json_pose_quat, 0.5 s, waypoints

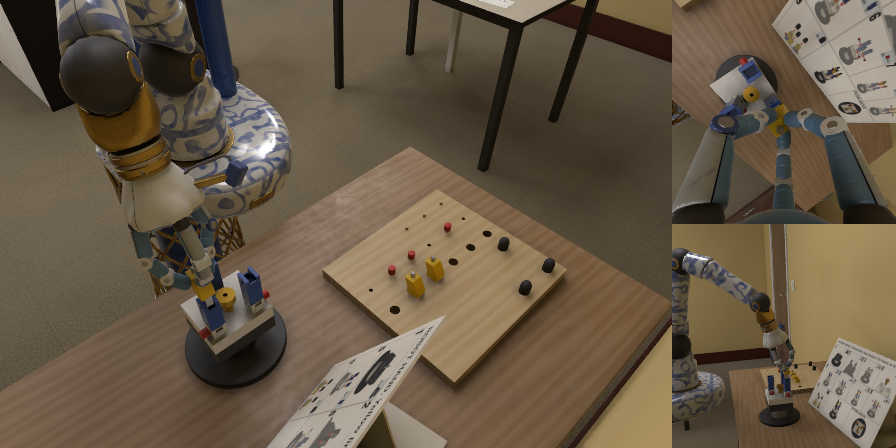R 458 -197 221, 32 1 -95, 47 -87 15, 14, tips 0 -18 146, 9 4 143, -15 9 146. Base. Camera 873 -322 704, -54 45 -71, 66 75 -2
{"arm": {"position": [0.458, -0.197, 0.221], "rotation": [0.037, 0.955, 0.250, 0.158], "gripper": 0.014, "thumb": [0.000, -0.018, 0.146], "index": [0.009, 0.004, 0.143], "middle": [-0.015, 0.009, 0.146]}, "base": [0.000, 0.000, 0.000]}

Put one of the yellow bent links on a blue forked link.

{"arm": {"position": [0.458, -0.197, 0.209], "gripper": 0.000, "thumb": [0.000, -0.006, 0.140], "index": [0.007, 0.002, 0.142], "middle": [-0.007, -0.003, 0.140]}}
